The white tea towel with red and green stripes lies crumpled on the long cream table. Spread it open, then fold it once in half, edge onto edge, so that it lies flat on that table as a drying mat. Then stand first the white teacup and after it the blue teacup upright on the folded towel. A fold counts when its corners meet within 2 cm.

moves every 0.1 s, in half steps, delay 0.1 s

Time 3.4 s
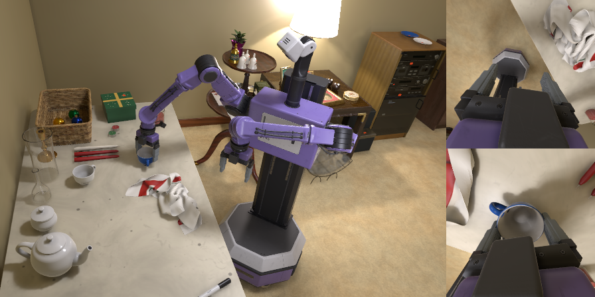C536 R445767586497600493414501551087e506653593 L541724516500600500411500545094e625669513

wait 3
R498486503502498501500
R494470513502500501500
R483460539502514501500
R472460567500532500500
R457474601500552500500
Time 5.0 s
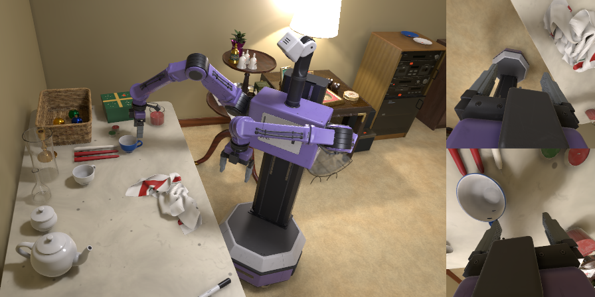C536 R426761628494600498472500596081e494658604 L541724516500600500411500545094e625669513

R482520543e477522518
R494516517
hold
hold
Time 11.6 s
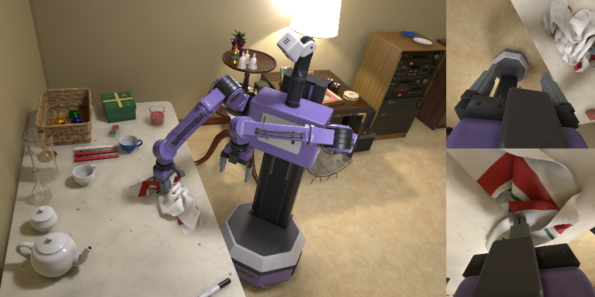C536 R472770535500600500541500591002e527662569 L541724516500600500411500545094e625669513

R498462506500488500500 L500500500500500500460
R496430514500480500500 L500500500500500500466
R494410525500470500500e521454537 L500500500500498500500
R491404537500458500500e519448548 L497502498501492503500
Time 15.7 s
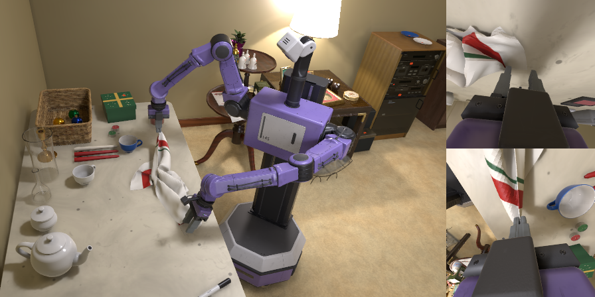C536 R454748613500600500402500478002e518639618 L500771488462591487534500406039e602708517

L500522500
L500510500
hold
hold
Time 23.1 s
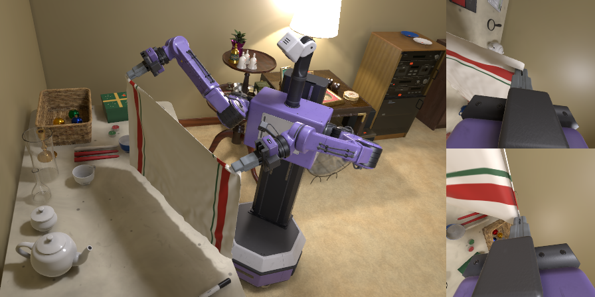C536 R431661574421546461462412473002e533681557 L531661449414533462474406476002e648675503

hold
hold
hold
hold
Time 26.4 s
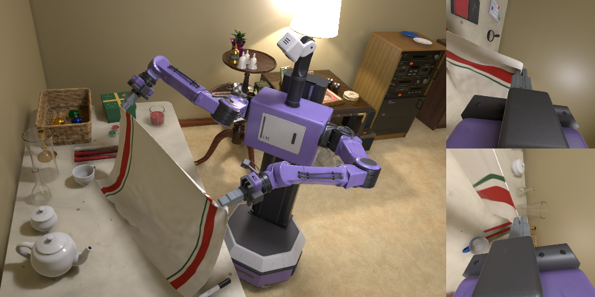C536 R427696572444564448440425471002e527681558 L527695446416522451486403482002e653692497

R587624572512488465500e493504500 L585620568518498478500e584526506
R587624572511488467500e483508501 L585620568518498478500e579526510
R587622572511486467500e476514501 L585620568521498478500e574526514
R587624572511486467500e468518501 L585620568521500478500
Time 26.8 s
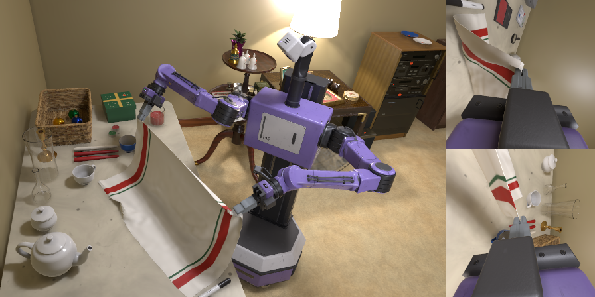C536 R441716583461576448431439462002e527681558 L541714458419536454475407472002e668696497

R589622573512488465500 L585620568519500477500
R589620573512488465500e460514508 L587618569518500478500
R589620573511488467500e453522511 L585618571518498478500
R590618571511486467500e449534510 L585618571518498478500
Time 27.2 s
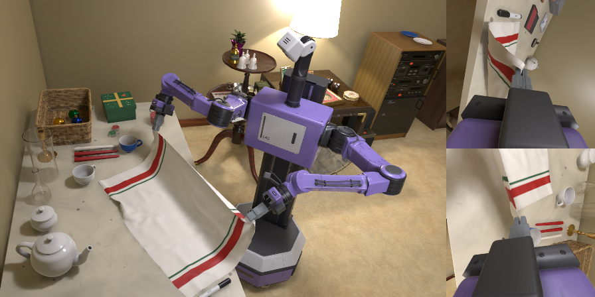C536 R455736594479585451424454454002e522684558 L555733469424549458464414464002e680700500

R588616570511488467500e445554508 L584614570518498478500
R583606567509488470500e446562506 L578606564517500480500
R572590558507492478500e451564509 L569590556515500484500
R561574550 L558574546512500489500
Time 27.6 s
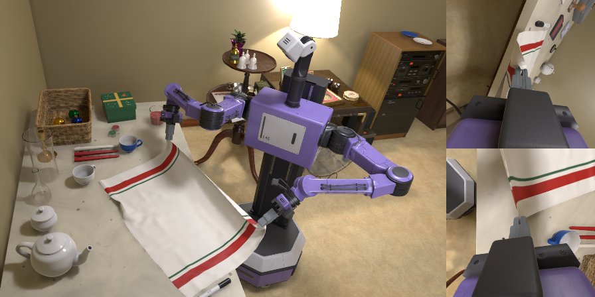C536 R469755605498589455421471446002e513690560 L568751480430561463455422456002e690704505

R553562543504498493500 L551564542508500491500
R546554539 L547558537507500493500
R541544533 L539548532505500492500
R531532526 L530536524
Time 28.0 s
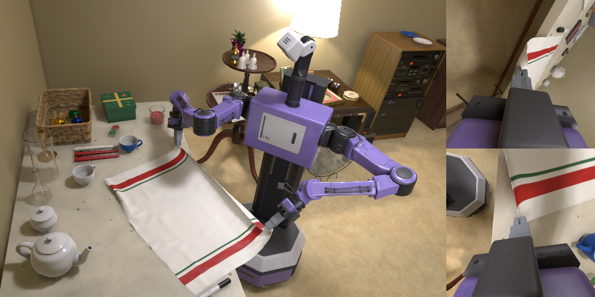C536 R479767613504590456421476444002e507699561 L577762488433567467451427452002e696707509

R518520516 L516524515
L509512508
hold
hold
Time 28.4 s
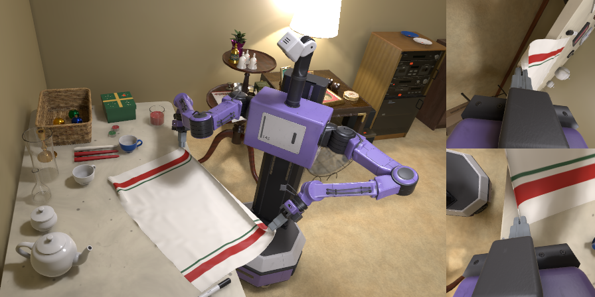C536 R482771616504590457421477443002e505702562 L581767491435569468449429451002e698708510

hold
hold
Re498488503
Re494464510
Re489438517
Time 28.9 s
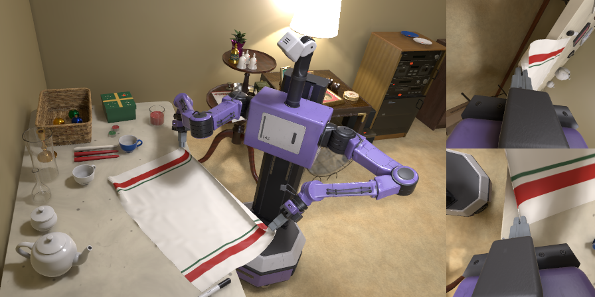C536 R483771616505590457421477443002e505701562 L581767491435569468449429451002e698708511

Re488422526
Re490418527
Re493430526
hold
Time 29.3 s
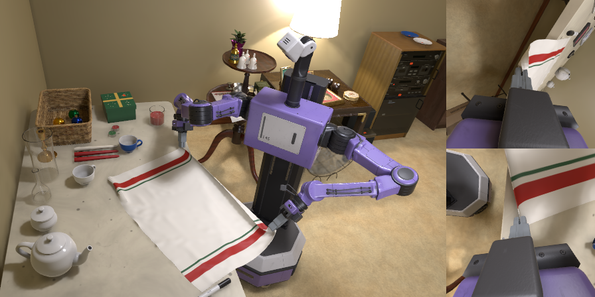C536 R483771616504590456421476444002e503690566 L581767491435569468449429451002e698708511

hold
hold
R500500500500500500522
hold
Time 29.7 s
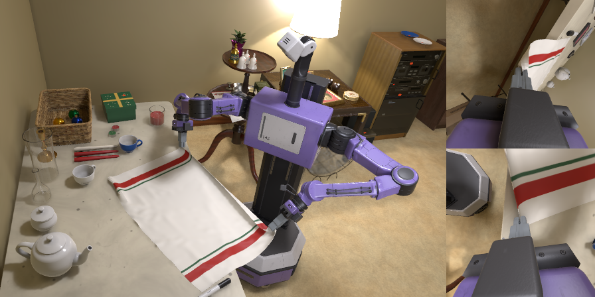C536 R483771616505590457421477443002e502685568 L581767491435569468449429451002e698708511

L500500500
hold
hold
L496492500501502498500
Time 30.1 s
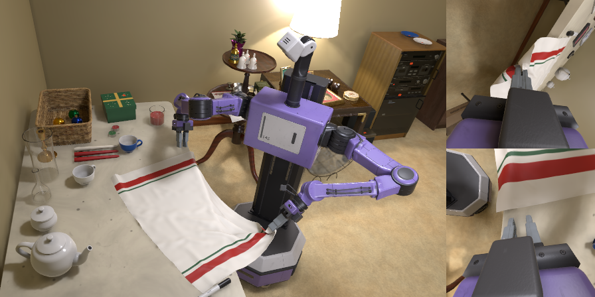C536 R483771616505590457421477444024e502685568 L581767491435569468449429451002e698708511

R500498500 L488480497500506496500
R501490503 L475458491501514491500
R500478507 L459434486501522487500
R500460512500502500500 L448418481501528484500e447454469
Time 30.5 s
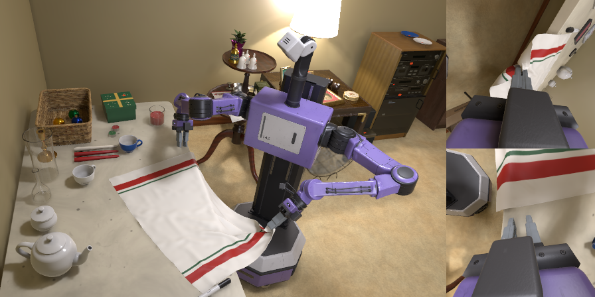C536 R483771616505590457421477443024e502685568 L579763490436571471445431453002e697706509

R496444514501504498500 L438410478500530481500e437448465
R482440503506518494500 L432414476497532479500e424450464
R464444482515538488500 L428418476495534478500
R445452463521558482500 L423428472491534477500
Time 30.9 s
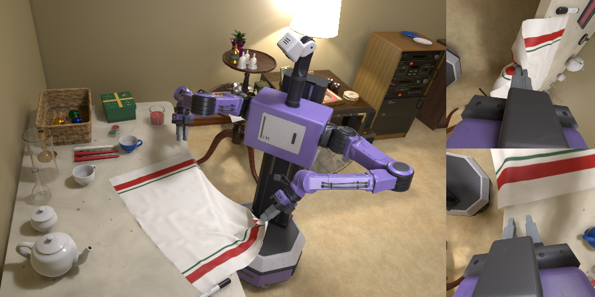C536 R481762618504591458418479447024e505681568 L569749486440578481431438464002e687698504

R434456451524568480500 L419438470489534476500
R430458446526574478500e575486472 L417446466488532478500
R428458445527574479500e563496476 L416450468488532478500
R430458446527574479500e547500482 L424456473487528483500
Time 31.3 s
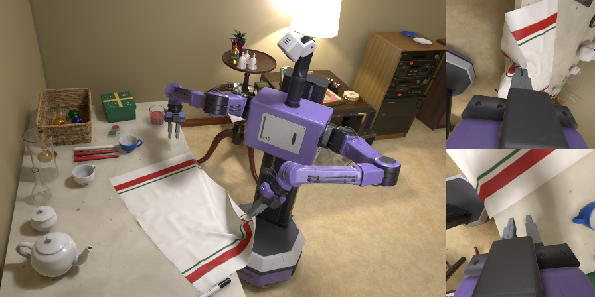C536 R471754610501596471402495481024e517676564 L555738481448585488417447482002e669690499

R433460448526570478500e531496489 L440468479488524485500
R445466456521560482500e514498497 L462480485492516490500
R459474467516546486500 L481488493
R477484481510528492500
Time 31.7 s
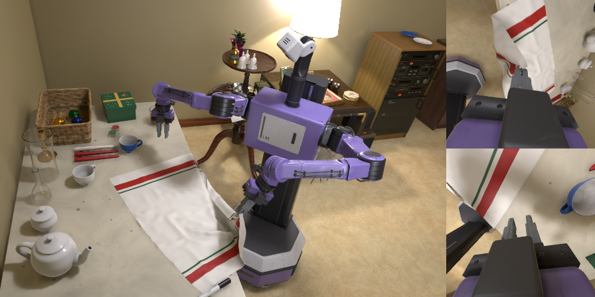C536 R460748602503599484402506520024e524676561 L545733478454588490412453497002e654685498

L500498500
hold
hold
hold
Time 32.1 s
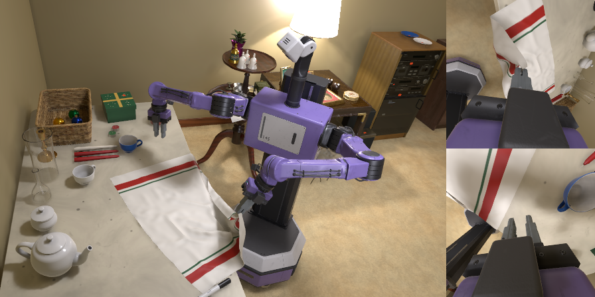C536 R458747600505599487405508529024e524676561 L545733478454588489412453497002e653685499

hold
Re502478511
R500500500500502500500e505444529
Re506414551
Re504402569
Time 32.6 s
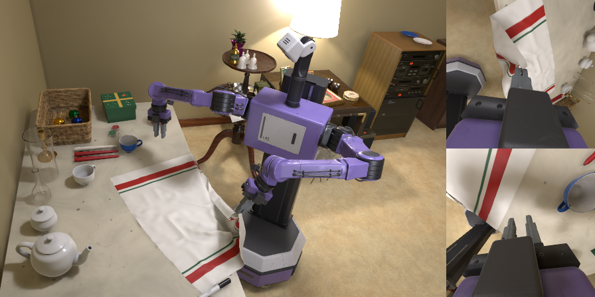C536 R458747600505599487405508529024e524672563 L545733477454588490412453497002e653685499

Re504402580
Re502408591
Re499414599
Re496424604
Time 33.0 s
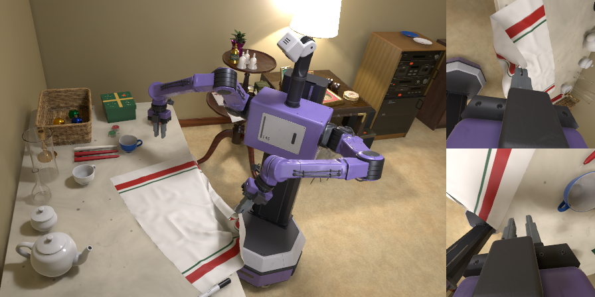C536 R458747600505599487405508529024e524656576 L545733478454588490412453497002e653685499

Re493432609
Re490442612
Re488452616
Re486464616
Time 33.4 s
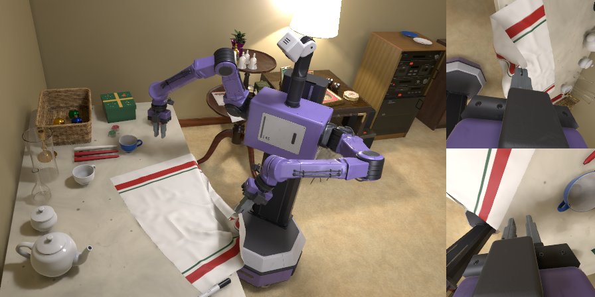C536 R458747600504599487405508529024e523644594 L545733478454588490412453497002e653685499

Re486474607
hold
hold
hold
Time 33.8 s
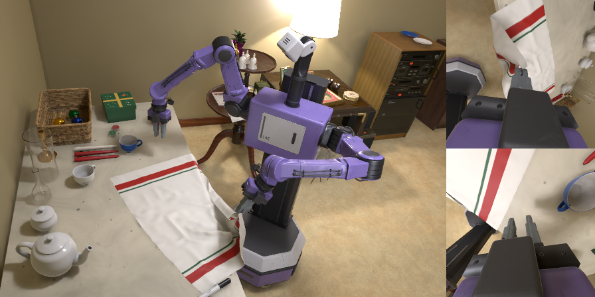C536 R458747600504599487405508529024e520639611 L545733478454588489412453497002e653685499

R501500498
hold
hold
hold
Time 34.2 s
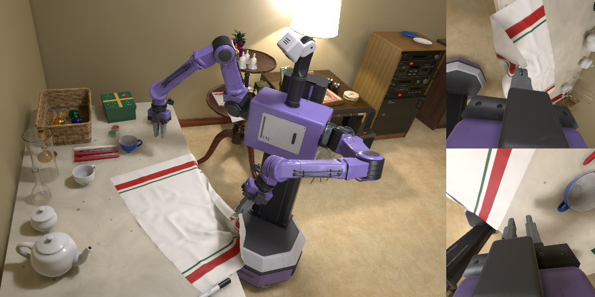C536 R458747600504599487405508529024e520639612 L545733478454588489412453497002e653685499

hold
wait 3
R502500485499500502500
R506500464e511502467
R512498425498502503500e526508429
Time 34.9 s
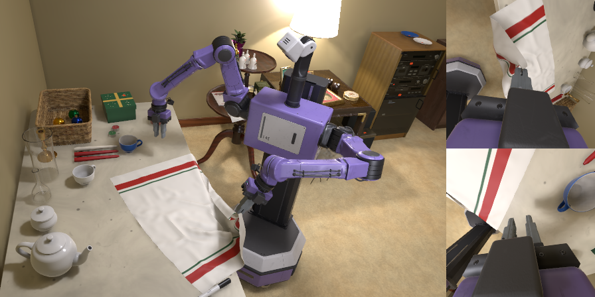C536 R458747600504599487405508529024e520639612 L545733478454588489412453497002e653685499

R516498392497504505500e541518398
R521500359496504507500e546522401
R522500341496506507500e544522416
R525500334496506507500e538522432
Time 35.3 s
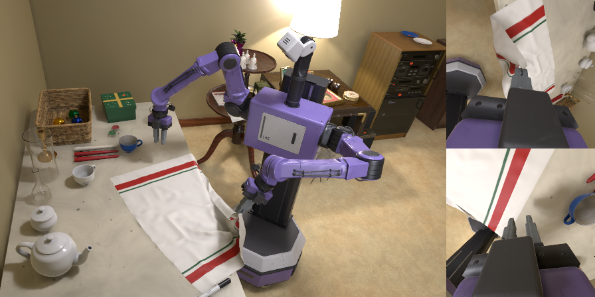C536 R460746584501599486405506531024e526641598 L545733478454588489412453497002e653685499

R526500332495506508500e531522444
R529502331493506507500e529524447
R533504332493506507500
R541508334493506507500
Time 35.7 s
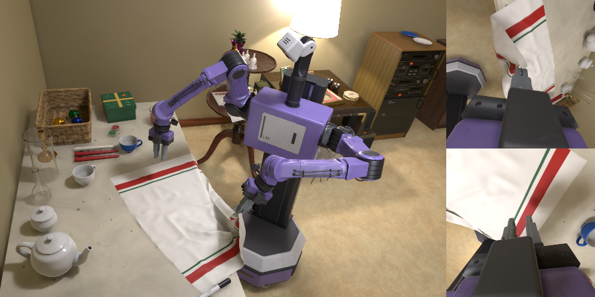C536 R464747557496599484406502534024e532645587 L545733478454588489412453497002e653685499

R547512336490504508500e518528457
R554516340486502508500e504522472
R560520342481498507500e494518480
R566524348479496508500e490520479
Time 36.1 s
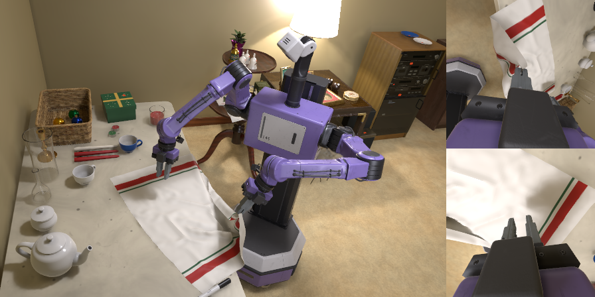C536 R471749529492598480407500536024e536650579 L545733477454588489412453497002e653685499

R572526349476494508500e495524473
R579530353476494508500e496528469
R582530355476494508500e497536463
R583532358476494508500e502544459
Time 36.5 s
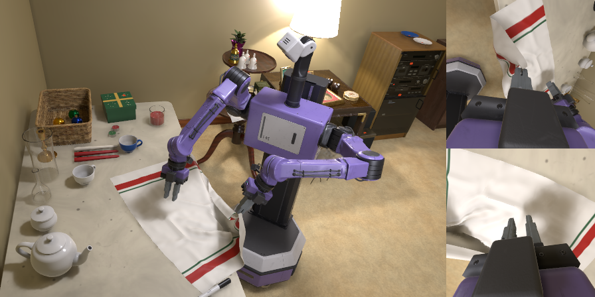C536 R483754504488594469406500534024e535655574 L545733478454588489412453497002e653685499

R582532360477496507500e503552454
R578534365477496507500e507558452
R571534372480496506500e504564453
R556542396482496505500e499566457
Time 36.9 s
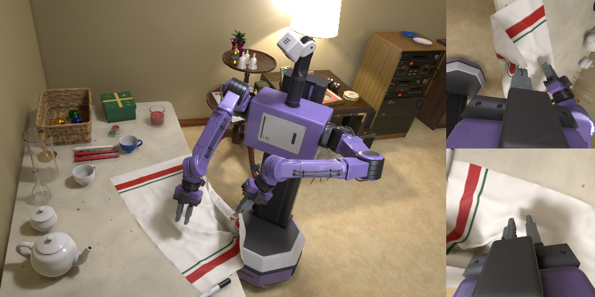C536 R497759481486589457405500531024e536663566 L545733478454588489412453497002e653685499

R539548420e493566462
R524552444e489560469
R513550461
R506544475
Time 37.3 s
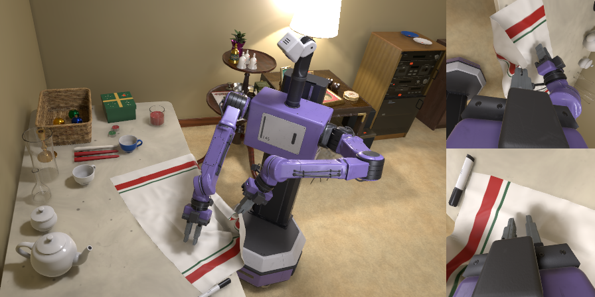C536 R505768466485586451405500530024e535674559 L545733477454588489412453497002e653685499

R500534488
R498520496
hold
hold
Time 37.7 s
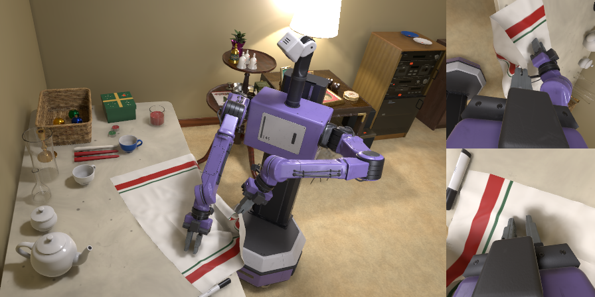C536 R506774462485586451405500530024e535680557 L545733477454588490412453497002e653685499

hold
hold
R482502498497502501500 L498514496497506498500
R460502496494506501500 L496528491493514496500
R428502494491510504500 L494552484488524493500
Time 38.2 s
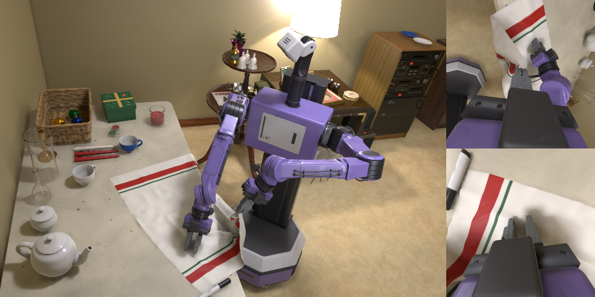C536 R505774462484585450405500530024e534680557 L545733477454588489412453498002e653685498

R405502492487514506500 L490566479485530490500
R392504491486516508500 L489576476484534488500
R388504493484518506500 L487576475482536487500
R388504498486518508500 L487576475482536487500
